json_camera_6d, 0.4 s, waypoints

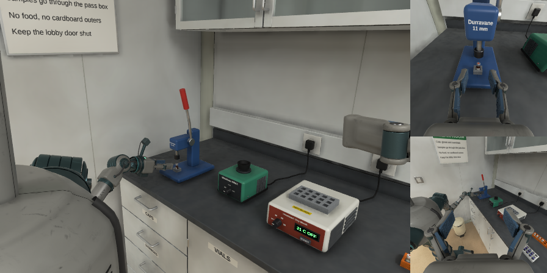R 167 -12 254, -32 -19 93, 94 -11 31, 96. L -166 118 1215, 68 7 73, 70 23 -67, 43. Base. Camera 573, 1 -95 -31
{"right": {"position": [0.167, -0.012, 0.254], "rotation": [-0.046, -0.975, -0.217, 0.945, -0.113, 0.307], "gripper": 0.096}, "left": {"position": [-0.166, 0.118, 1.215], "rotation": [0.212, -0.971, -0.105, 0.703, 0.227, -0.674], "gripper": 0.043}, "base": [0.000, 0.000, 0.000]}

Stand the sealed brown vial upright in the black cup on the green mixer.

{"right": {"position": [0.167, -0.012, 0.254], "rotation": [-0.046, -0.975, -0.219, 0.945, -0.114, 0.307], "gripper": 0.096}, "left": {"position": [-0.129, 0.125, 1.257], "rotation": [0.217, -0.971, -0.104, 0.704, 0.229, -0.672], "gripper": 0.044}, "base": [0.000, 0.000, 0.000]}
